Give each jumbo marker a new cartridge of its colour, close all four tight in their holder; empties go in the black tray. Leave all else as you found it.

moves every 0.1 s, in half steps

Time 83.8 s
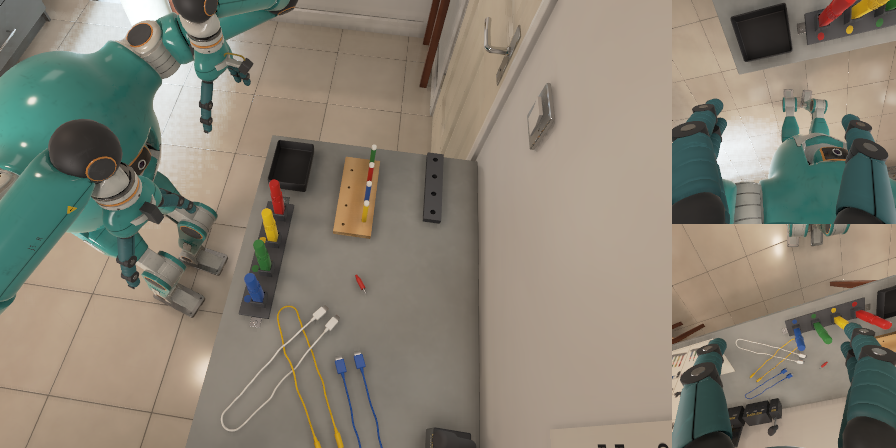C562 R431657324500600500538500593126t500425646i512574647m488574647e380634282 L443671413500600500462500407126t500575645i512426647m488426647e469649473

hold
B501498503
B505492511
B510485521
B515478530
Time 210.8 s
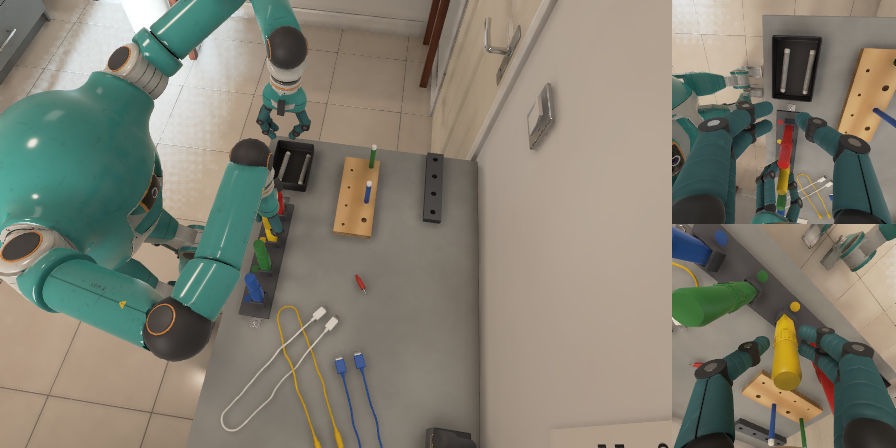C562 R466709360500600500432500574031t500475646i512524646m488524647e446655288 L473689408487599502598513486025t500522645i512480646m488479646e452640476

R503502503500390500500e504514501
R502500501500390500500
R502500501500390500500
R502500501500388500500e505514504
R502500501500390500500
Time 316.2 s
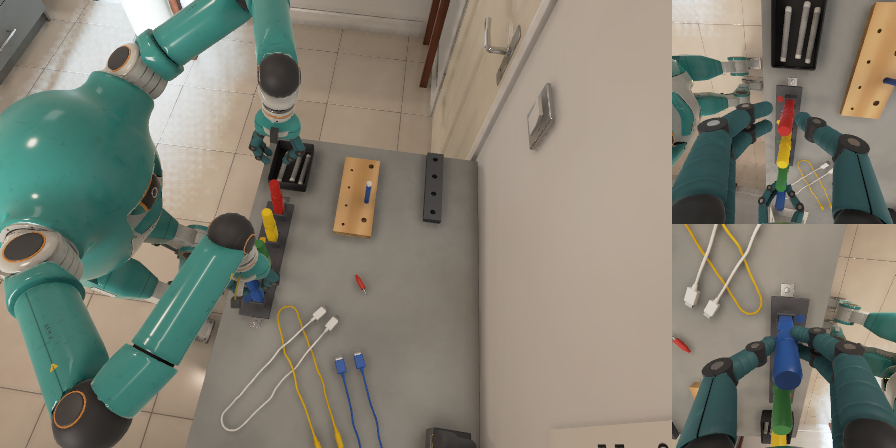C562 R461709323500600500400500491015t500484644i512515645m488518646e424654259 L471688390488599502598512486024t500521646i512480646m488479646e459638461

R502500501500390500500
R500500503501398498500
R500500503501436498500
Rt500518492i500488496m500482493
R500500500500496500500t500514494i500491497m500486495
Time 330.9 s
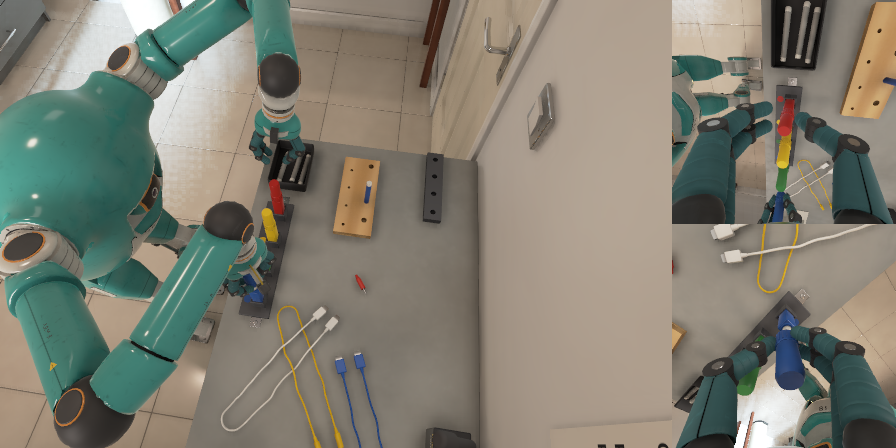C562 R462700324500600500423500437015t500484644i512515646m488518646e425653260 L471688390488599502598512486024t500521646i512480646m488479646e459638461

R498446496
R496444489500502500500
R494456469500510500500
R491474447500518500500t500517493i500490497m500482493
R490488423500524500500
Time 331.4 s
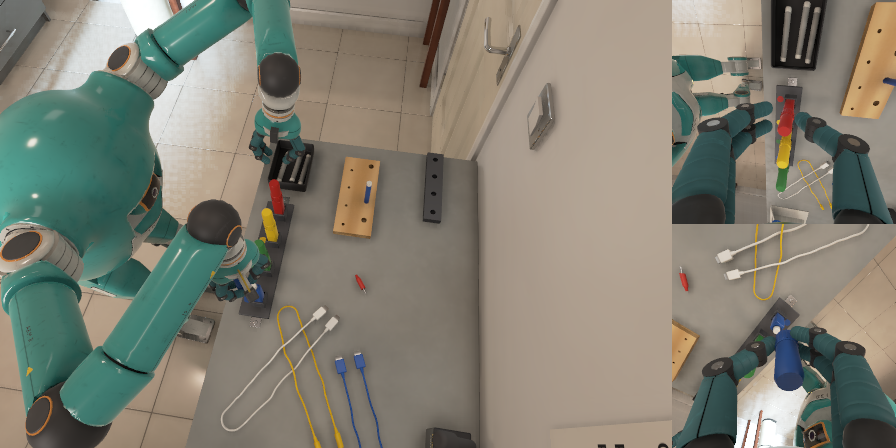C562 R460689315500600500417500444015t500484644i512515645m488518646e420649257 L471688390488599502598512486024t500521646i512480646m488479646e459638461

R489498409500530500500e431504455
R485502403500532500500e426502458
R484502405500532500500e426504464
R486502406497530500500
R486502412497528500500
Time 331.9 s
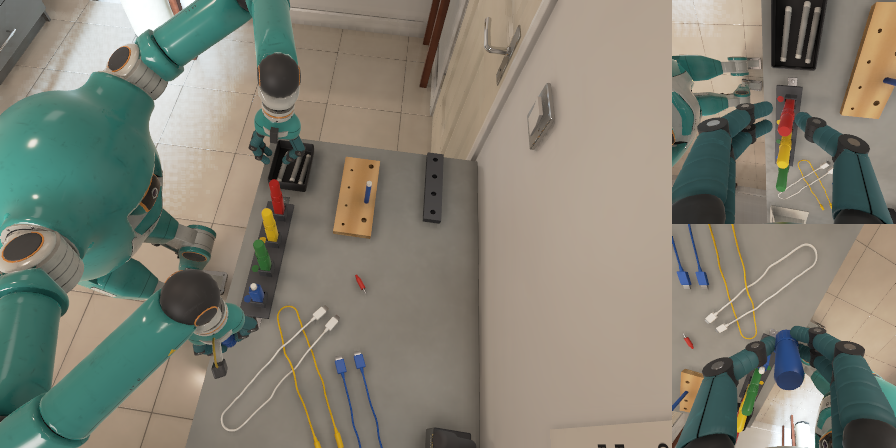C562 R456689289500600500404500471015t500484645i512515645m488518646e400650247 L471688390488599502598512486024t500521646i512480646m488479646e459639461

R490502433500522500500t500516493i500491496m500483493
R493502458500514500500 L500500497
R495502481 L498502478
R499502494 L495502452
L492504427
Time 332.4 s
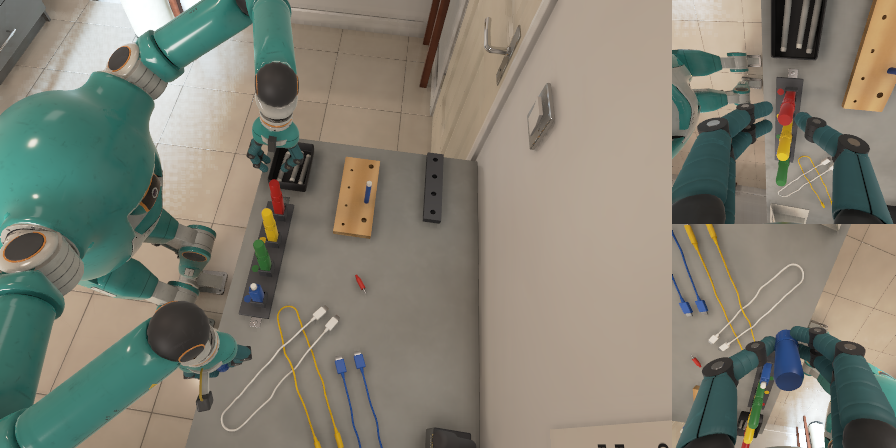C562 R455690281500600500402500479015t500484645i512515645m488518646e393651244 L470688383488599502598512486024t500521646i512480646m488479646e461638456

R500500500500502500500 L488506406
L486506396
L486502396e505492401
L487500398e497492405
L487500398
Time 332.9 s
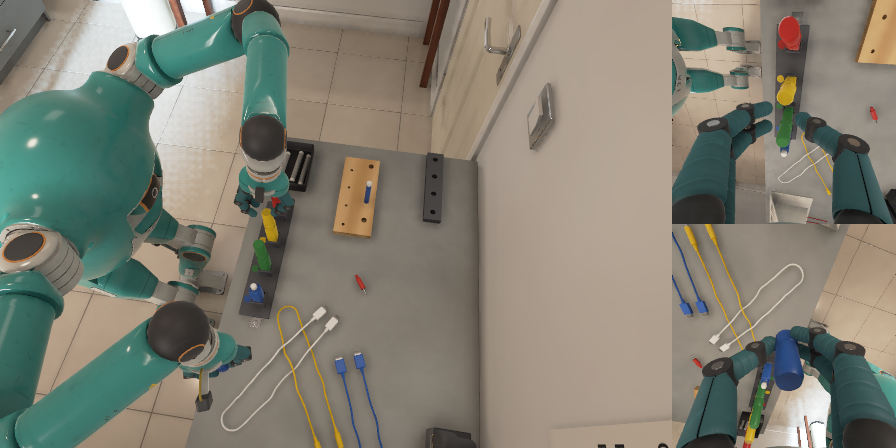C562 R455689281500600500402500480015t500484645i512515645m488518646e393651244 L466689355487599502598513486024t500521646i512480646m488479646e463637430

L485502398
L485500398
L486504399
L490510404
L490526426
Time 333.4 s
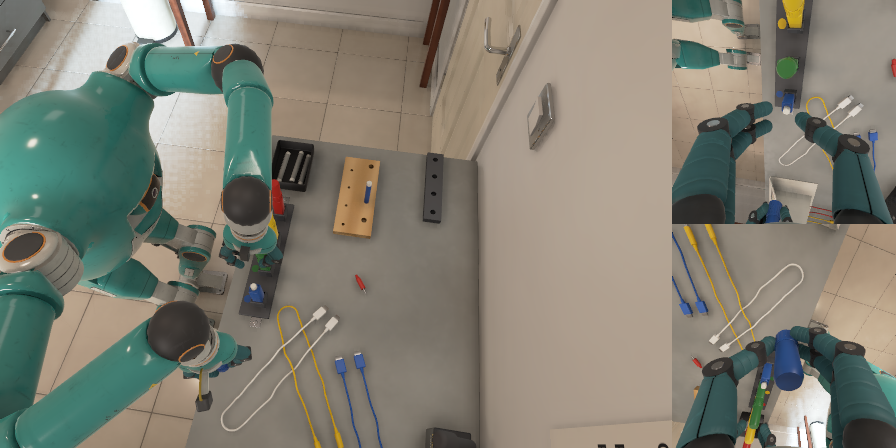C562 R455689281500600500402500480015t500484645i512515645m488518646e393651244 L463691328487599502598513486024t500521646i512480646m488479646e457640401

L493544451
L496564476
L498574493
L500562500
L500542500
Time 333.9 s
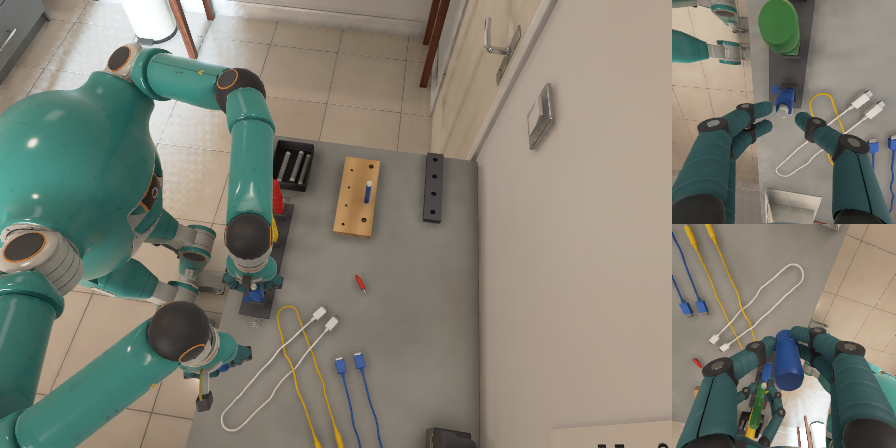C562 R455689281500600500402500480015t500484645i512515645m488518646e393651244 L462707323488599502598512486024t500521646i512480646m488479646e457648396

L498522499
hold
hold
hold
Rt500517493i500491497m500482492 L500502497t500495500i500504500m500504500
L497504495
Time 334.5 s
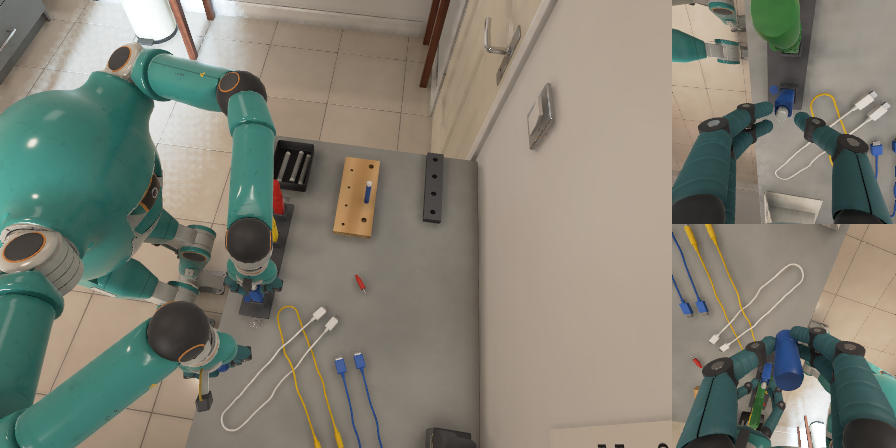C562 R455689281500600500402500480015t500484645i512515645m488518646e393651244 L461709322488599502598512486021t500519646i512481646m488481646e458650395

Lt500495500i500504500m500504500
Lt500495500i500504500m500504500
L500500500t500495500i500504500m500504500
Lt500495500i500504500m500504500
Lt500495500i500504500m500504500
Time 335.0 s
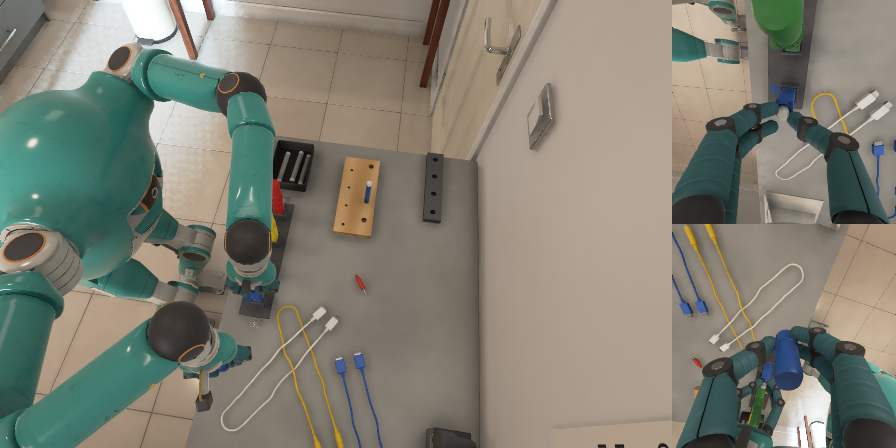C562 R455689281500600500402500480015t500484645i512515645m488518646e393651244 L461709322488599502598512486008t500512646i512486647m488487646e458650395

Lt500499500i500499500m500504500
L498498499i500499500m500504501
L498496499m500504501
Lm500505500
L501498498t500498499i500501499m500501499
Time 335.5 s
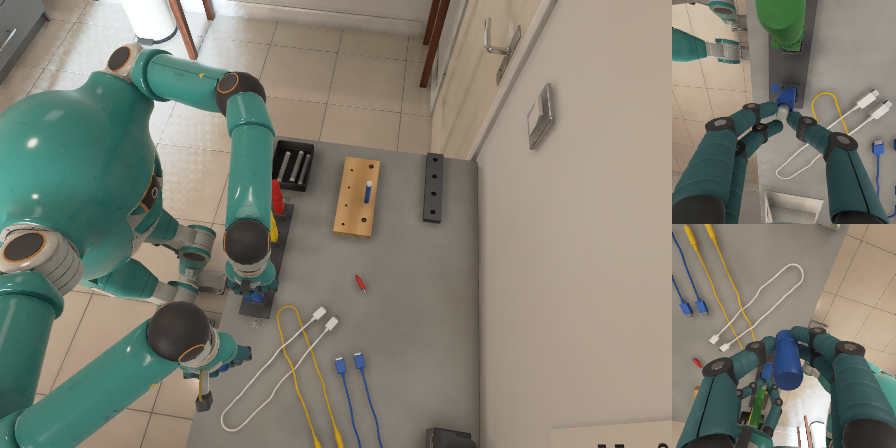C562 R455689281500600500402500480015t500484645i512515645m488518646e393651244 L461709322488599502598512486005t500511646i512485647m488493647e457650395

L501494498t500494498i500505499m500503498
L500488500t500490496i500508498m500505497
L497482500t500489495i500509497m500507497
L498482499t500491496
L500490500i500510496
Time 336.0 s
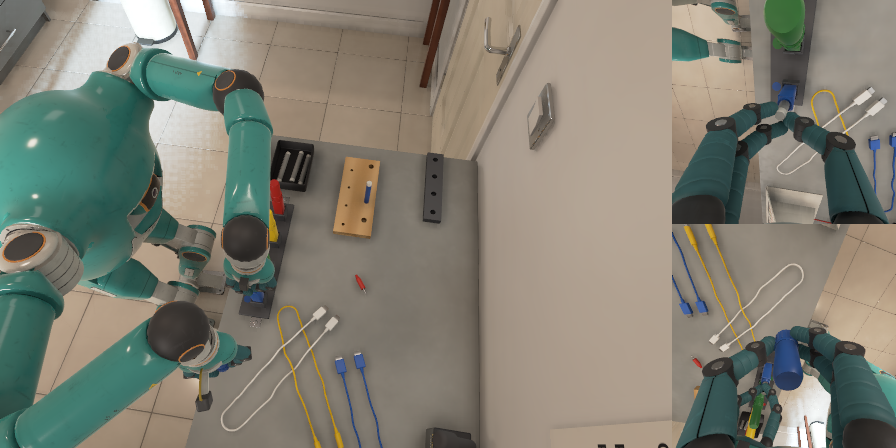C562 R455689281500600500402500480015t500484645i512515645m488518646e393651244 L461705322488599502598512486000t500508645i512486647m488498644e457648394

hold
hold
L500500500
L500496500
L498476499
L498450499
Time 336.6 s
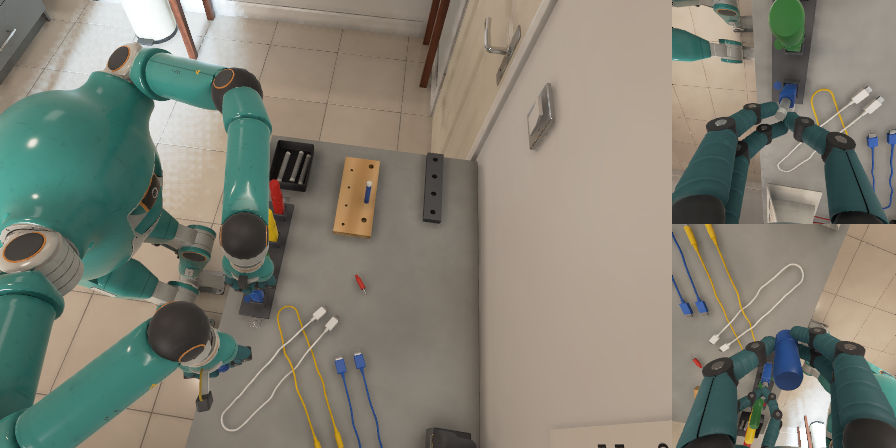C562 R455690281500600500402500480015t500484645i512515645m488518646e393651244 L461701322488599502598512486000t500508645i512486647m488498644e456647394

L498424499
L500408500
L506410505
L517428514
L539456531
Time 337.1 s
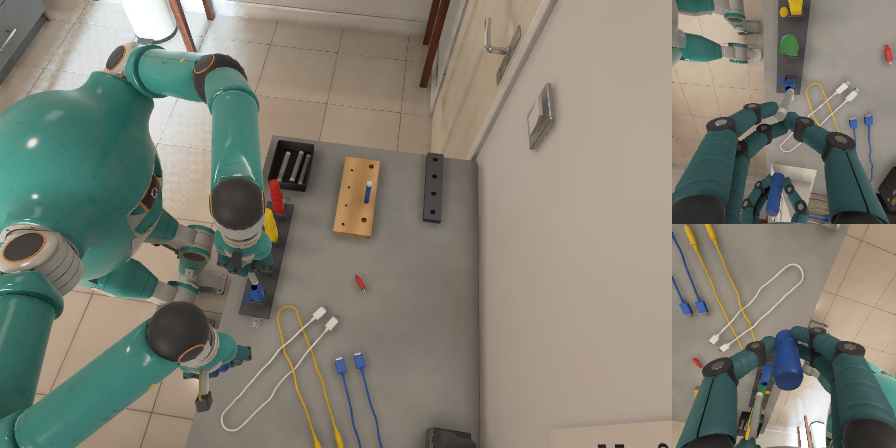C562 R455689281500600500402500480015t500484645i512515645m488518646e393651244 L462681323488599502598512486000t500508645i512486647m488498644e451638393

L560480550
L555496575497500500500
L537502594494500501500
L526504605494500501500e539488624
L518504609494500501500
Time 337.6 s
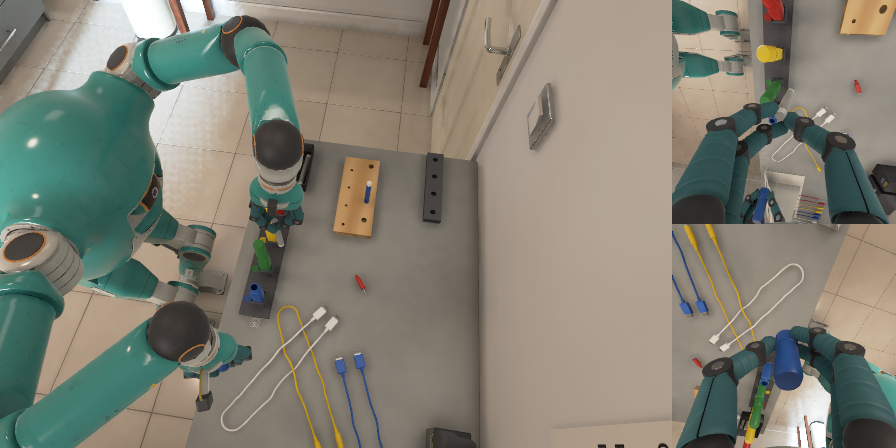C562 R455689281500600500402500480015t500484645i512515645m488518646e393651244 L475679347488599498598512486000t500508645i512486647m488498644e460636415

L514504607493500502500
L516504605493500502500
L517504606495500503500
Ri500492498 L514506607493500502500
L509514607486502502500
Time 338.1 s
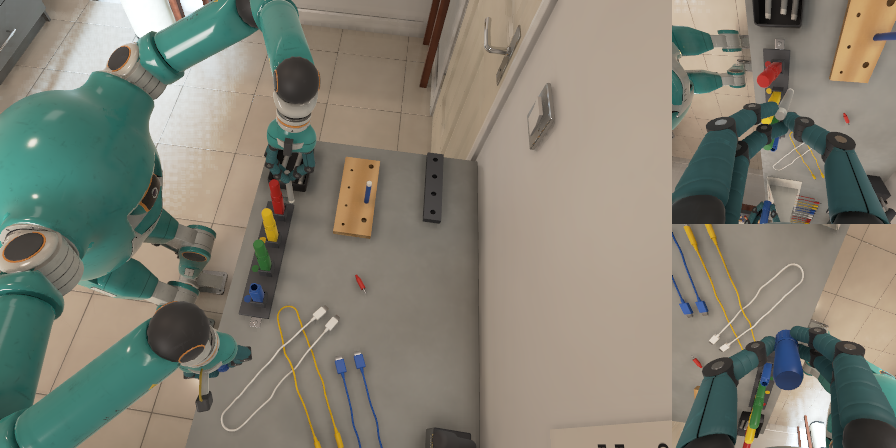C562 R455690281500600500402500480015t500484645i512515646m488518646e393651244 L479681376487599490598512485000t500508645i512486647m488498644e463638448

L505524609476500504500
L500540605464500507500e455546649
L495554599453500508500t500493497i500511496
Rt500516493 L488560595446500510500
L485562596443500510500
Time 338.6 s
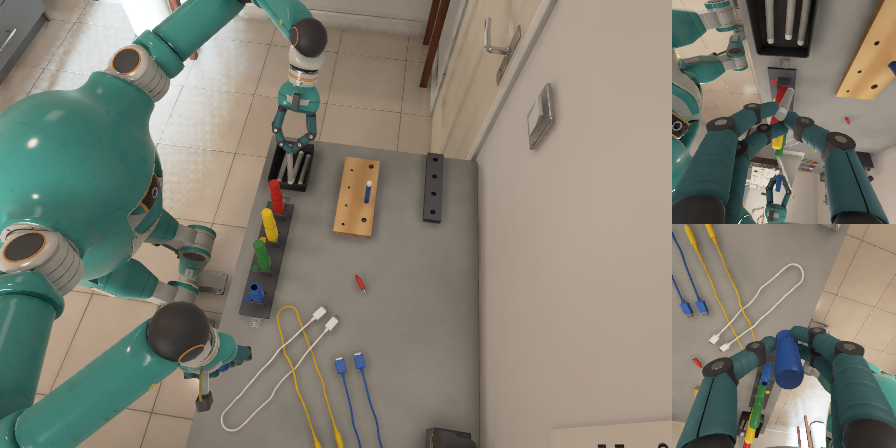C562 R455689281500600500402500480016t500484645i512515646m488518646e393651244 L477694403480585451597511480000t500508645i512486647m488498644e448652488

L484560593443500508500
Rt500515494i500493498m500483493 L487562590443500508500
L492564581448500507500
Ri500493497 L495566570455498505500
L494568549468500502500
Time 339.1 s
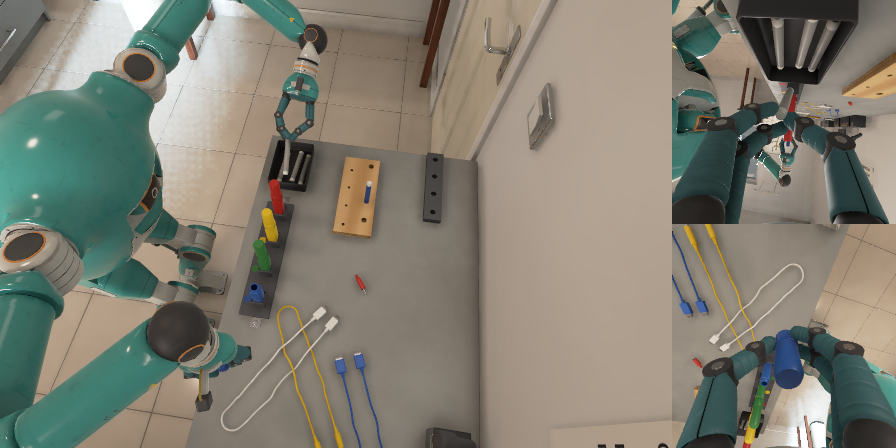C562 R455689281500600500402500480016t500484645i512515646m488518646e393651244 L474711424477551417597507477000t500508645i512486647m488498644e425660507

L495568529482500501500
L496558512
L499544504
L500524500
hold
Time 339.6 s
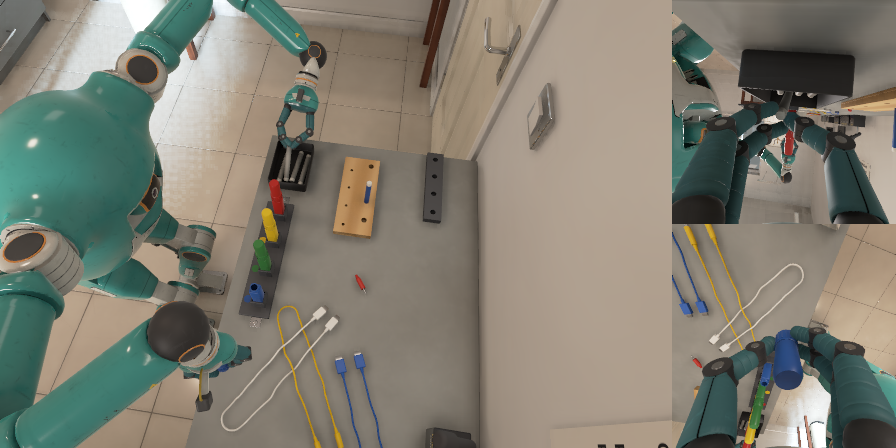C562 R455689281500600500402500480016t500484645i512515645m488518646e393651244 L473722426477547415597506476000t500508645i512486647m488498644e426664507

hold
L500500500
Lt500495498i500509497
Lt500498499i500503499m500501500
L502498501499500502500t500501500i500499500m500499500
Lt500502500i500498500m500498500
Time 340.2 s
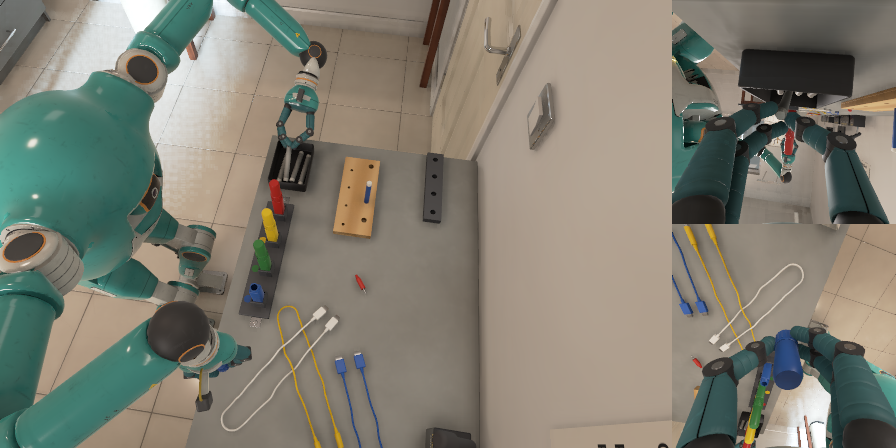C562 R455689281500600500402500480016t500484645i512515645m488518646e393651244 L474722427476547415597506476001t500509645i512485647m488498644e426664507

L500496500501500498500t500503500i500497500m500496500
L500478500511500499500t500504500i500496500m500495500
L501458498522500498500t500510500i500491500m500486502
L506440492532502495500t500509500i500495500m500486502
L513434484539502496500i500499500m500489502
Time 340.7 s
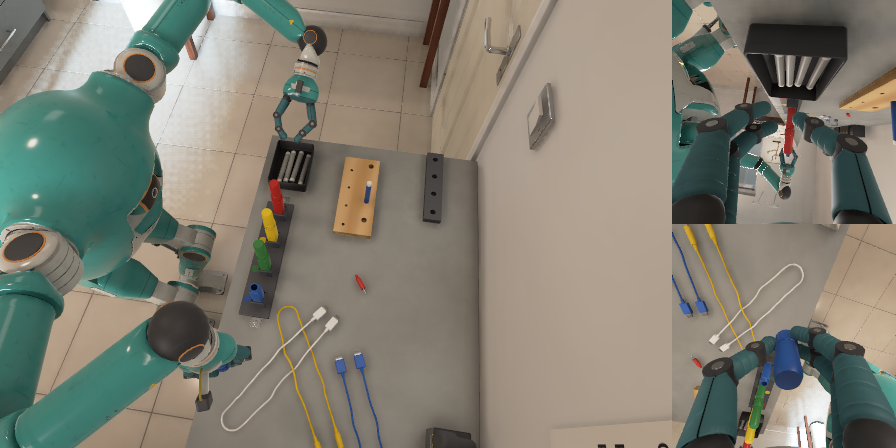C562 R455689281500600500402500480016t500484645i512515645m488518646e393651244 L474712426477563425597508477021t500519645i512477647m488484646e425660507

L534446471541500494500m500494501e543490475
L556462455539500496500t500502501e576496456
L574472444539500496500e598498435
L580480436538500494500t500501500m500499500e602494418
L580484433538500494500e600490401
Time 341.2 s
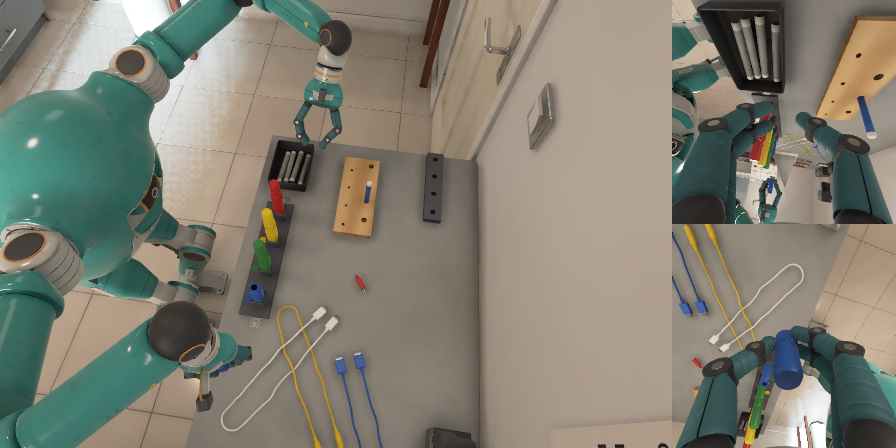C562 R455690281500600500402500480016t500484645i512515645m488518646e393651244 L492704413481586453597511480025t500522646i512479647m488480646e445658493

L580484433538500494500
L580486433538500494500
L580488436538500494500
L579490437536500493500
L576492441535500495500
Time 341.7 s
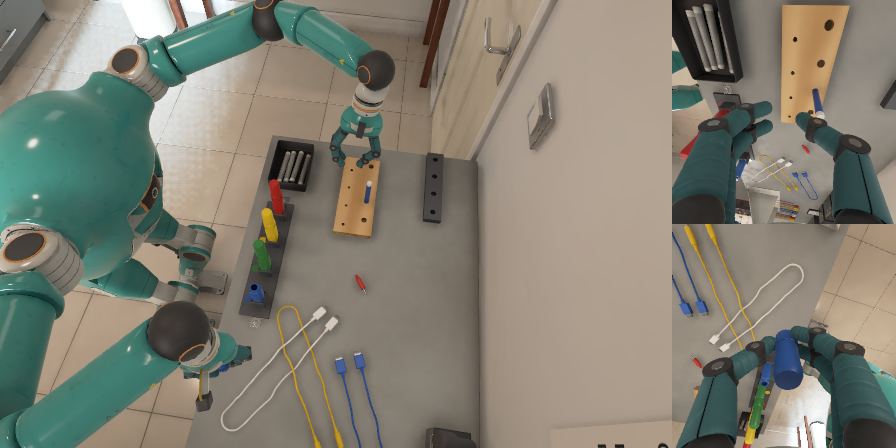C562 R455689281500600500402500480016t500484645i512515645m488518646e393651244 L514700396485598486598513484025t500522645i512479647m488480646e466654458

L564500449529500495500
L552512457525500494500
L533530475517500495500
R500500500 L513548490
L504552501
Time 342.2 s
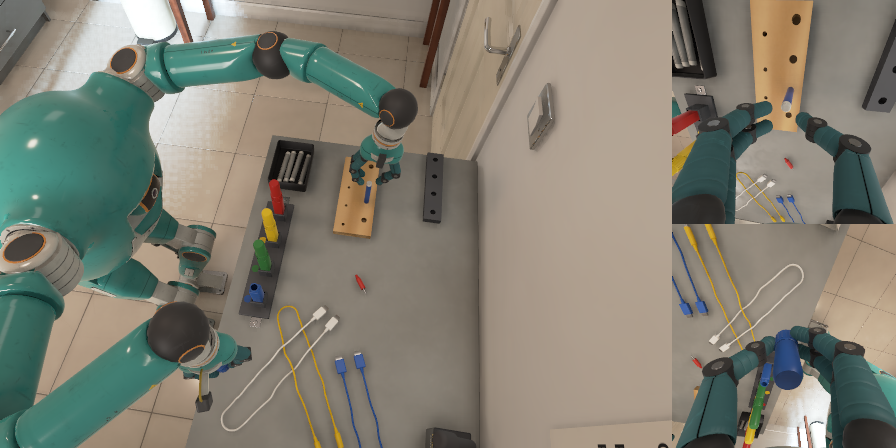C562 R455690281500600500402500480016t500484645i512515645m488518646e393651244 L523707388488599502598512486025t500522645i512479647m488480646e470656431

L500544503
L500526500
hold
hold
L500502497
L499504494
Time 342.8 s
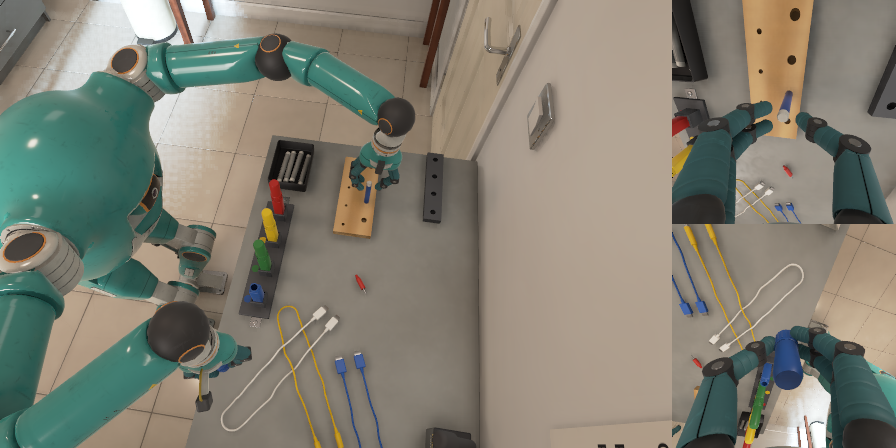C562 R455689281500600500402500480016t500484645i512515645m488518646e393651244 L523711388488599501598512486025t500522645i512479647m488480646e471659432

L499504494
hold
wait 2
Lt500491499i500509497m500499500
Lt500487496i500510497
Lt500487496i500510497
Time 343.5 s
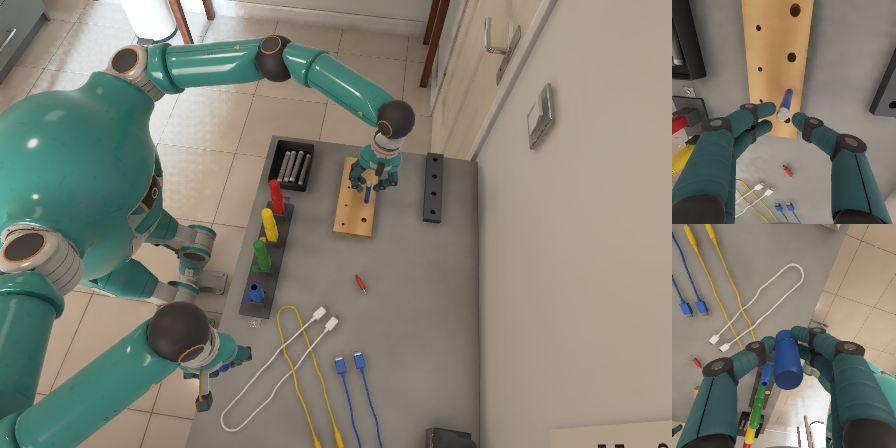C562 R455690281500600500402500480016t500484645i512515645m488518646e393651244 L523712388488599501598512486015t500515644i512485645m488479646e471659432

Lt500488496i500510496
Lt500489496i500509496
Lt500490496
Lt500489496i500510496
Lt500490496
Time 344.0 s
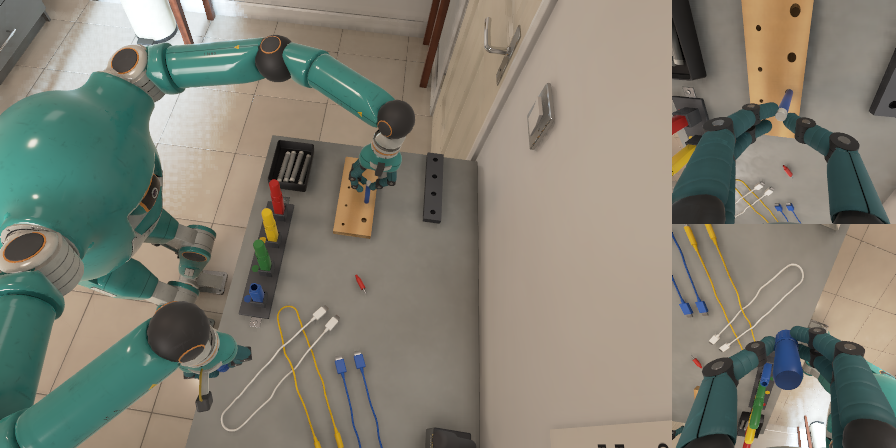C562 R455690281500600500402500480016t500484645i512515645m488518646e393651244 L523712388488599501598512486008t500508642i512486645m488479646e471659432

Lt500491496
Li500512495
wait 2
L500496500
L498488499
L498478499
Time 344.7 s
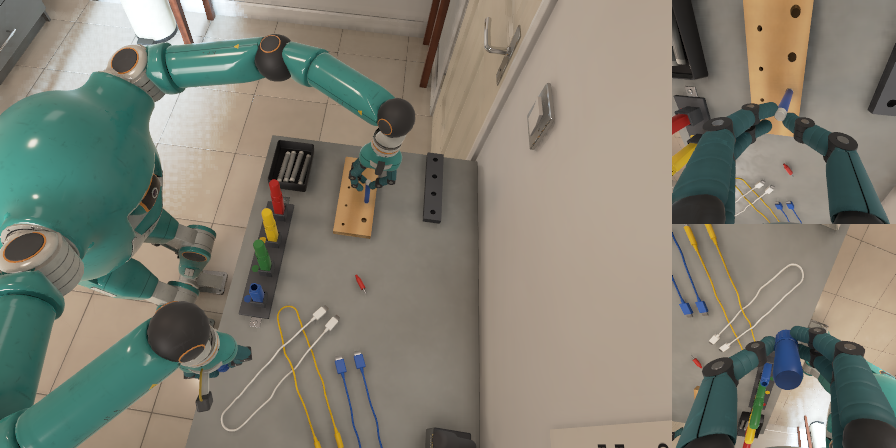C562 R455690281500600500402500480016t500484645i512515645m488518646e393651244 L523710388488599501598512486007t500507642i512486645m488479646e471658432

L498468499
L498460499
L500460500
L502474501
hold
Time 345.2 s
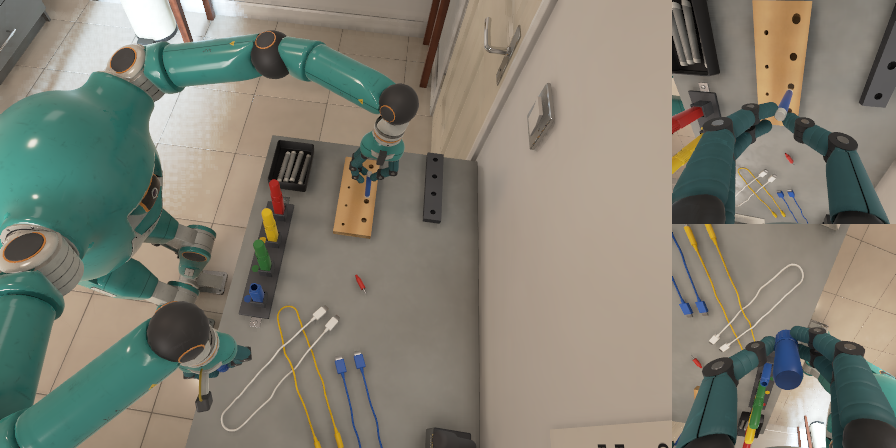C562 R455690281500600500402500480016t500484645i512515645m488518646e393651244 L523702388488599501598512486007t500507642i512486645m488479646e470654429

hold
L499500502
hold
hold
L486480499502500501500
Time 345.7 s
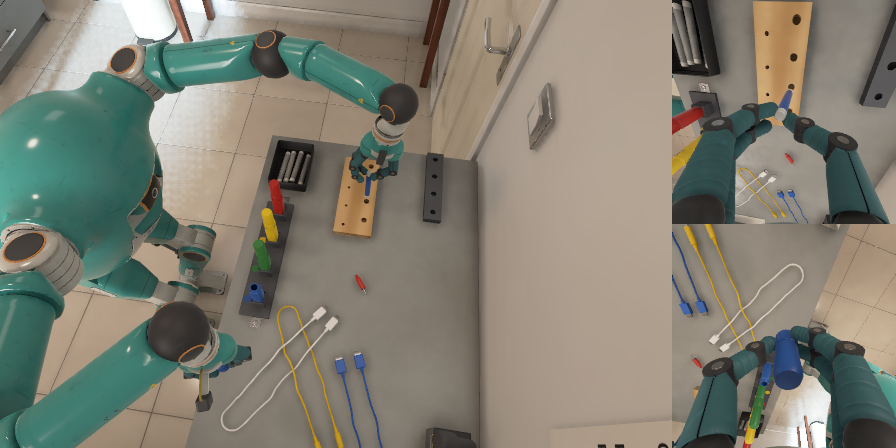C562 R455690281500600500402500480016t500484645i512515645m488518646e393651244 L523701388488599501598512486007t500507642i512486645m488479646e470654429

L470458496
L452438487502500504500
L439432474
L432442450
L431462429502500501500e489470476
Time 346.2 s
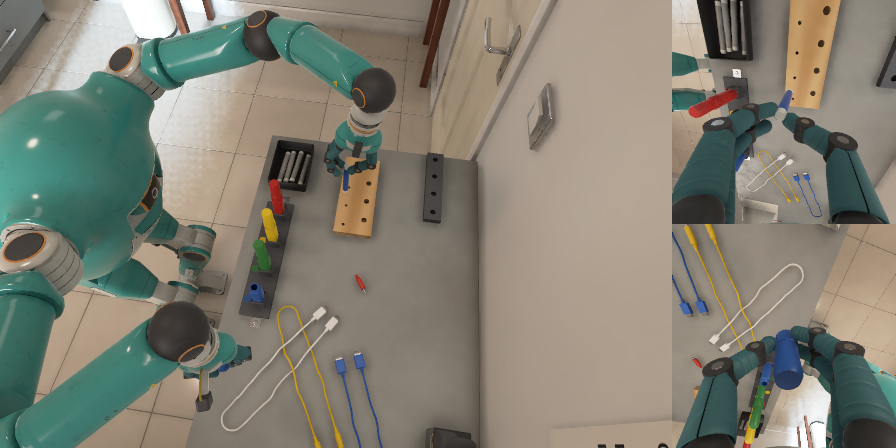C562 R455689281500600500402500480016t500484645i512515645m488518646e393651244 L507686380486599503598514486007t500507642i512486645m488479646e467646432

L435478415e489478456
L439486407500500503500e488486444
L439492407e488490439
L439496407
L442496410
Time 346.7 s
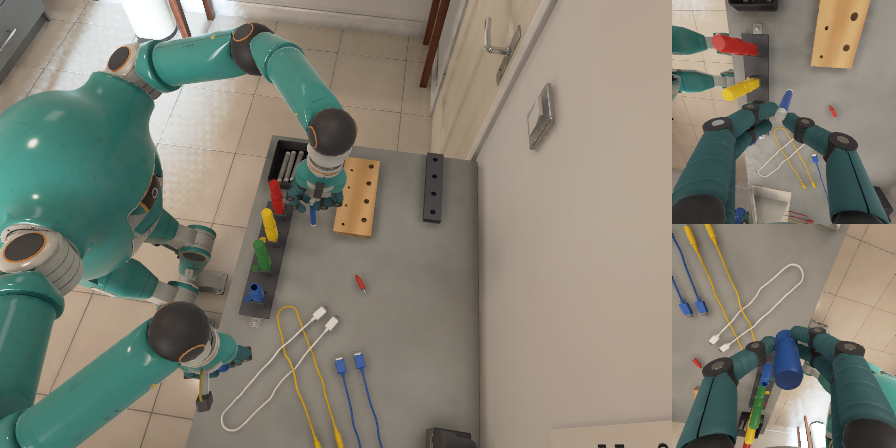C562 R455690281500600500402500480016t500484645i512515645m488518646e393651244 L490683354485599504598515486007t500507642i512486645m488479646e463641418

L445494409
L443494408
L443498408
L442498412
L440500421
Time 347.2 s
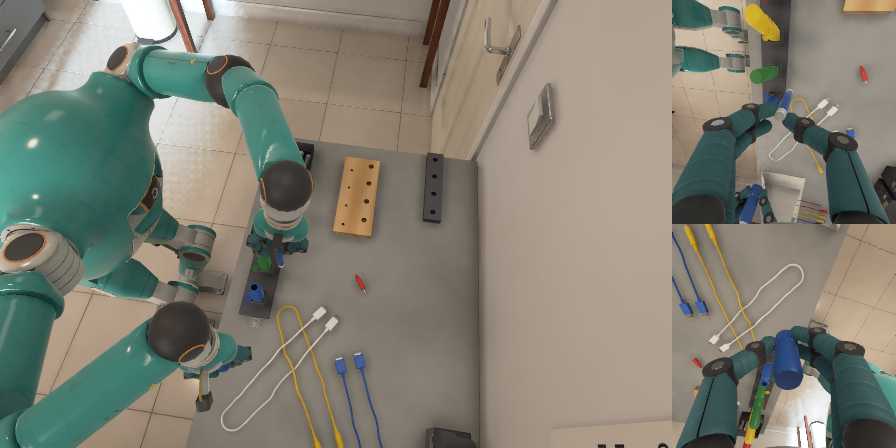C562 R455690281500600500402500480016t500484645i512515645m488518646e393651244 L474682330485599504598516486007t500507642i512486645m488479646e455641396

L432500440
L430504459
L452512477
L476520491
L491516498
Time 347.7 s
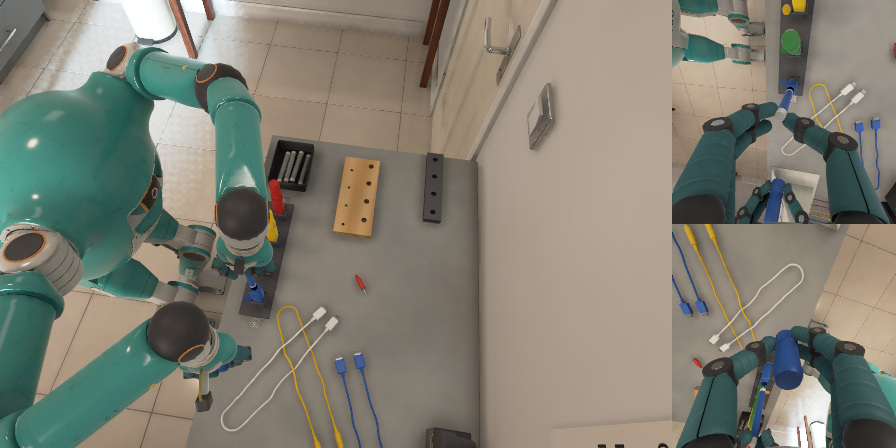C562 R455690281500600500402500480016t500484645i512515645m488518646e393651244 L462685322485599504598515486007t500507642i512486645m488479646e451641390

hold
hold
hold
L500504500
L502510501
L503512500
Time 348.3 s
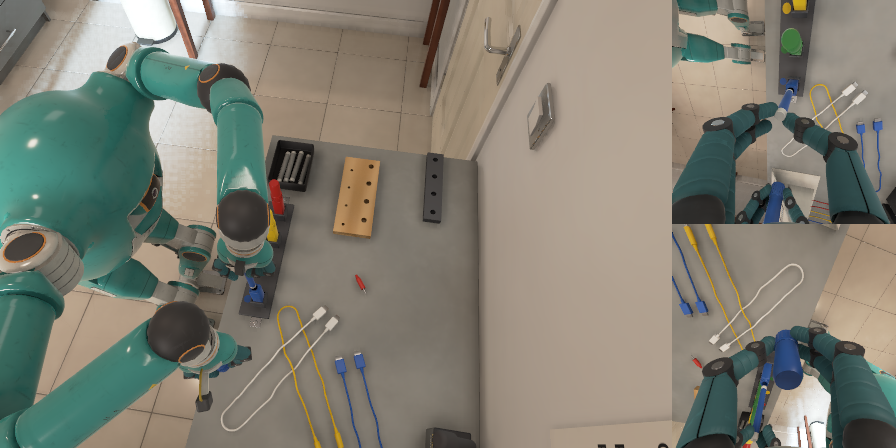C562 R455690281500600500402500480016t500484645i512515645m488518646e393651244 L462687322485599503598516486007t500507642i512486645m488479646e452642391

L503512500
L500514500
L500512503
L502510501
L500510500
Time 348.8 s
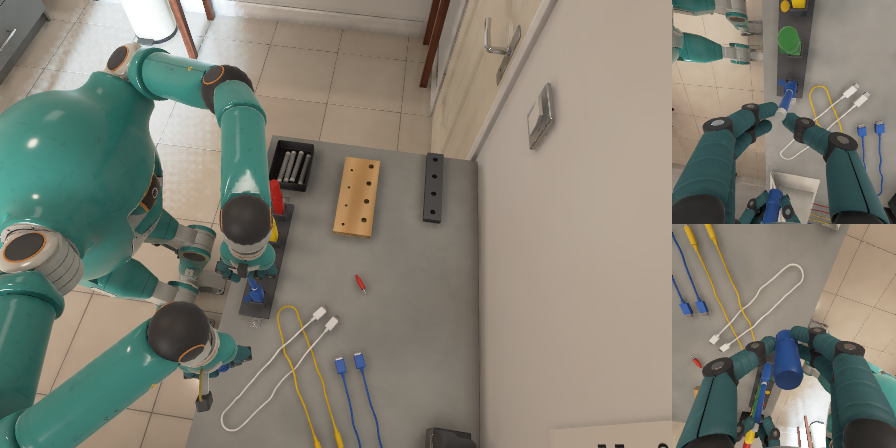C562 R455690281500600500402500480016t500484645i512515645m488518646e393651244 L462690322485599503598516486007t500507642i512486645m488479646e453643392

hold
hold
hold
L500516500
L500534500
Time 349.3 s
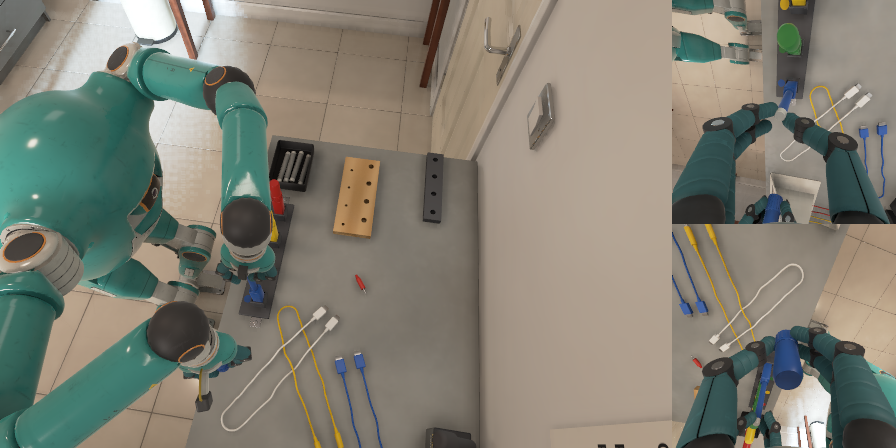C562 R455689281500600500402500480016t500484645i512515645m488518646e393651244 L462693322485599503598515486007t500507642i512486645m488479646e454644392

L499550502
L497556500
L497556500
L500550500
L500538500
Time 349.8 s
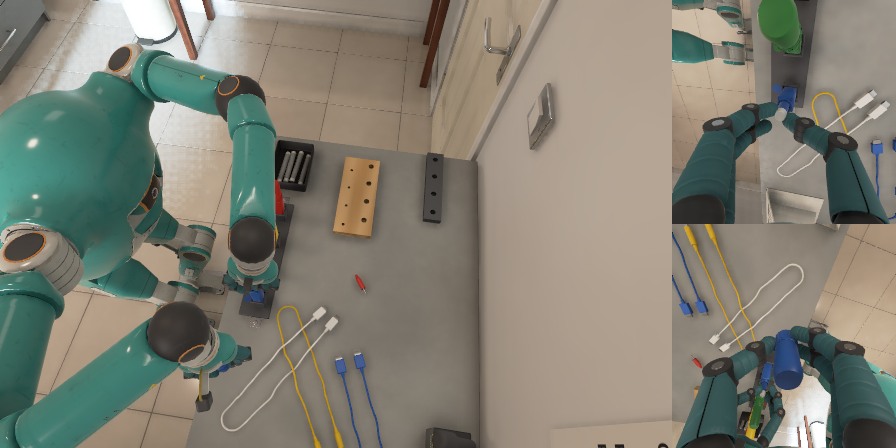C562 R455690281500600500402500480016t500484645i512515645m488518646e393651244 L462707322485599503598516486007t500507642i512486645m488479646e457651394

L500526500
hold
L500504500
hold
hold
L500498500t500494497i500509496
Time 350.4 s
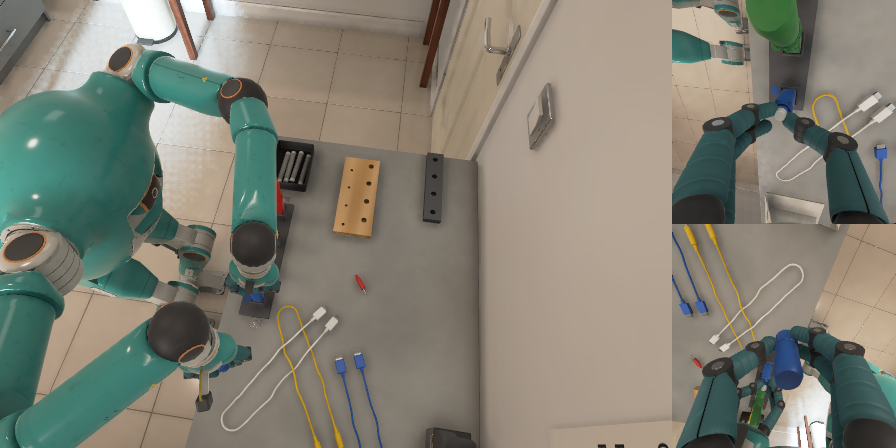C562 R455690281500600500402500480016t500484645i512515645m488518646e393651244 L462709322485599503598516486007t500507642i512486645m488479646e458652394

L501498498t500498499i500503499
L501498498t500501500i500499500m500499500
L500494500t500502500i500498500m500497500
L500476500t500503500i500497500m500496500
L500454500500500497500t500503500m500498500
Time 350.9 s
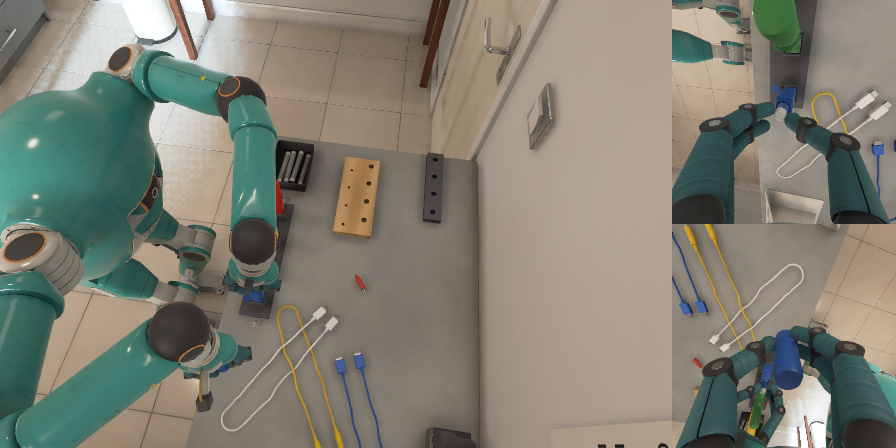C562 R455690281500600500402500480016t500484645i512515645m488518646e393651244 L462706322485599503598515486013t500510643i512482645m488476647e457651394

L500432500498500496500m500502500
L502420504t500508501m500504500
L502430522498500499500t500509502i500499501
R502500504500498500500 L505448545t500508502
R506500525500492500500 L508468573i500499501
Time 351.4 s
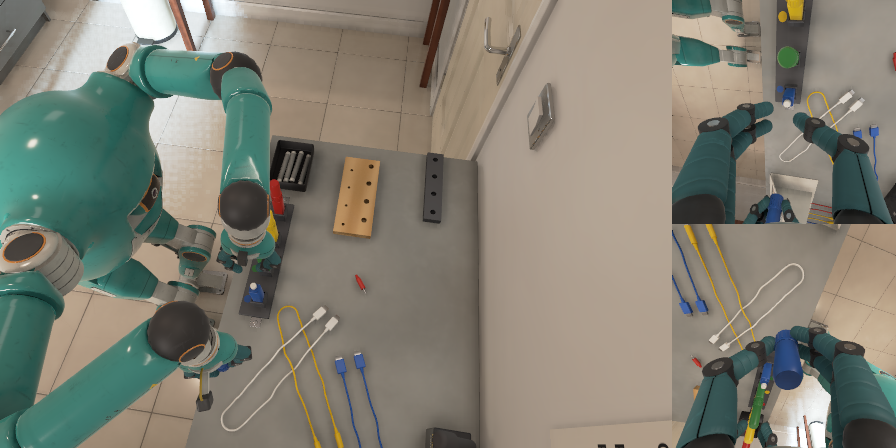C562 R455690281500600500402500480016t500484645i512515645m488518646e393651244 L462689327487599502598513486022t500519644i512481646m488479646e456642399

R508500550500484500500 L509480594500500500500e531474599
R513500577500476500500 L511488604
R516500598500468500500 L514492604t500501500
R517500606500464500500e580490538 L514494601
R517500606500464500500e577488544 L515492599
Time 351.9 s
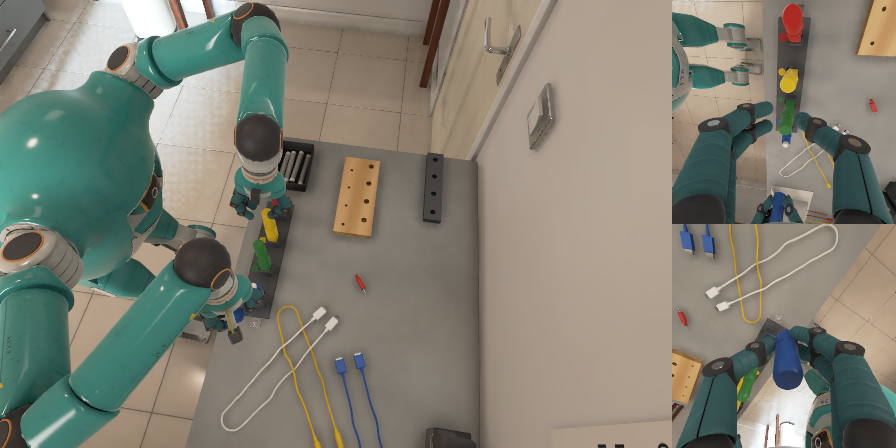C562 R459689306500600500412500453016t500484645i512515645m488518646e409650250 L466685357488599501598512486024t500521645i512480646m488480646e463638427

R517506601500466500500e575492547 L514492601
R514516591500470500500e568498547 L514492604
R510532564503480500500 L515490602
R504548537502488501500 L515492602
R502550514 L514490598
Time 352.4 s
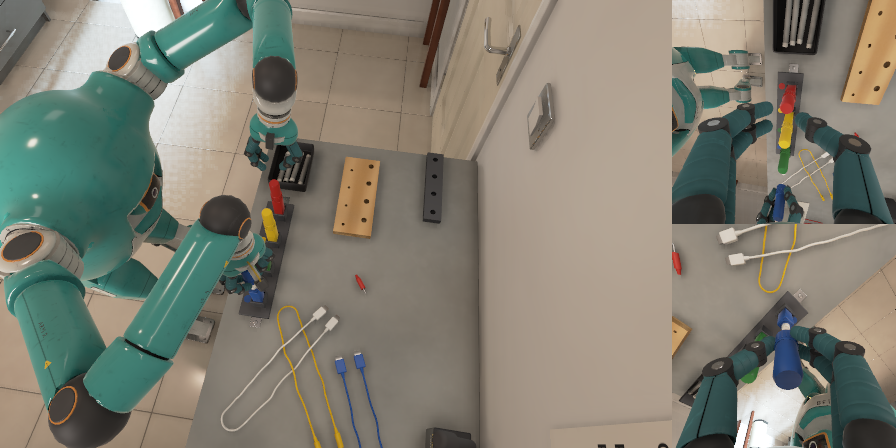C562 R462698324499600500423499436016t500484645i512515645m488518646e424651260 L470683385487599501598513486024t500521645i512480646m488480646e462639453

R499544502 L511492591
R498526499501500498500 L511494573
L508496550e483500537
L504496524
L502498507
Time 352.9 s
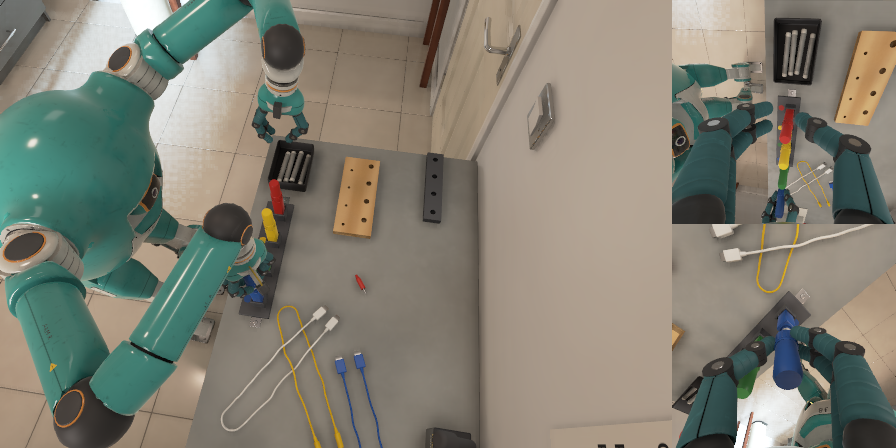C562 R462702324500600500423500436016t500484645i512515645m488518646e425653259 L472682399487599502598513486024t500521645i512480646m488480646e457640468

hold
hold
R499508502
R499518502
R499522502
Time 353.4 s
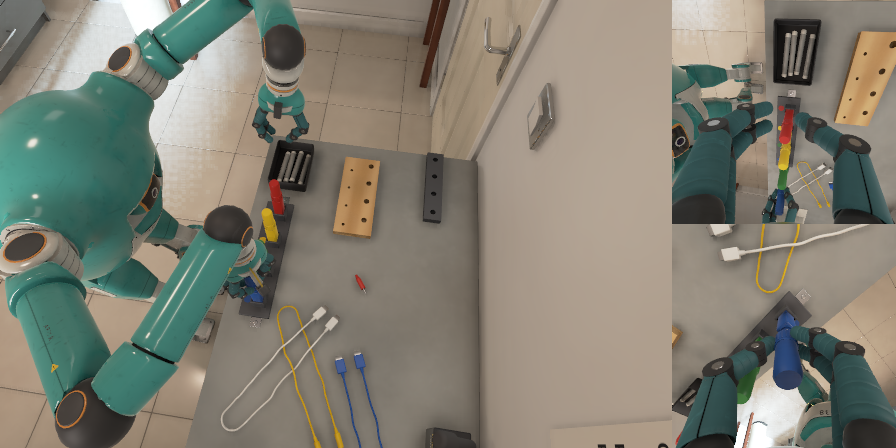C562 R462705324500600500423500436016t500484645i512515645m488518646e425654259 L472682399487599502598513486024t500521645i512480646m488480646e457640468

R498522499
R500518500
R500514500500504500500
R500510500500516500500
R501506498500532500500e499494502
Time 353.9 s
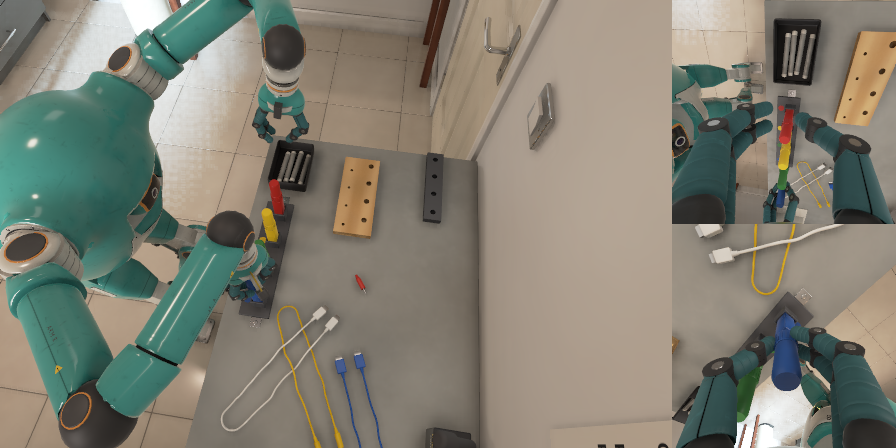C562 R461708324500600500418500443016t500483645i512515645m488517646e425656259 L472682399487599502598513486024t500521645i512480646m488480646e457640468

R501504498500550500500t500519492i500492498m500480491
R500504497500566500500t500522490i500489497m500478490
R500504497500586500500t500524488i500487496m500476489
R500504497500604500500i500487495e494486501
R500504497500610500500i500488495m500477489 L500500500
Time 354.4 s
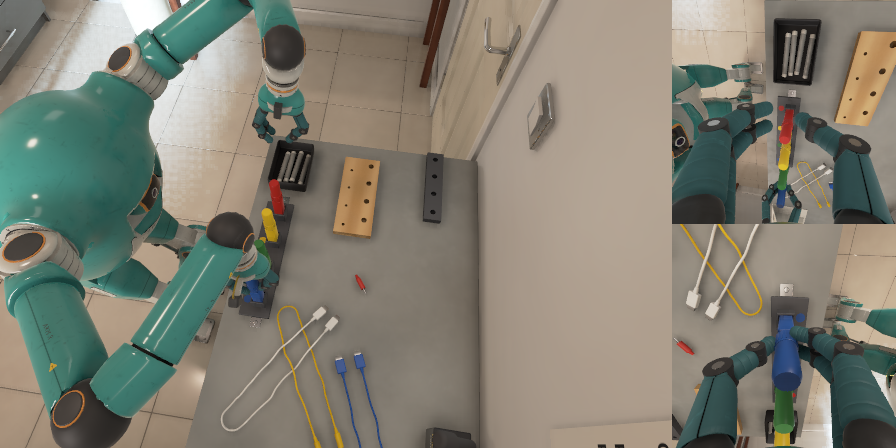C562 R461708323500600500401500516015t500484645i512514645m488517646e424654259 L472682399487599502598513486024t500521645i512480646m488480646e457640468

R500504497500612500500t500522489i500488496
R498504499500612500500
R497504500500612500500e496486502
R497504500500612500500
R497504500500612500500
